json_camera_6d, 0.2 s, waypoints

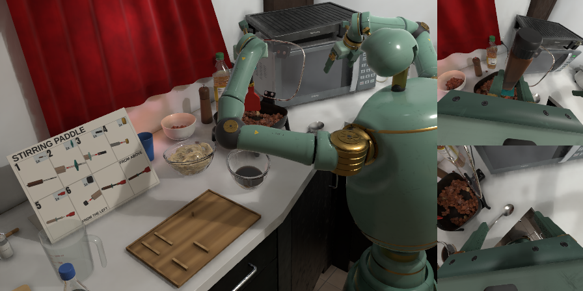R 453 -298 1620, -14 53 84, 91 -26 32, 98. L 110 -323 1514, 6 -13 99, 100 -5 -6, 26. Base. Camera 1801, -8 -86 -51
{"right": {"position": [0.453, -0.298, 1.620], "rotation": [-0.387, -0.807, 0.447, 0.911, -0.261, 0.319], "gripper": 0.098}, "left": {"position": [0.110, -0.323, 1.514], "rotation": [-0.055, -0.990, -0.131, 0.997, -0.048, -0.063], "gripper": 0.026}, "base": [0.000, 0.000, 0.000]}

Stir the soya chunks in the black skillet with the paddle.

{"right": {"position": [0.453, -0.298, 1.620], "rotation": [-0.387, -0.807, 0.446, 0.911, -0.261, 0.318], "gripper": 0.098}, "left": {"position": [0.126, -0.316, 1.492], "rotation": [-0.008, -0.984, -0.175, 0.989, 0.018, -0.147], "gripper": 0.000}, "base": [0.000, 0.000, 0.000]}
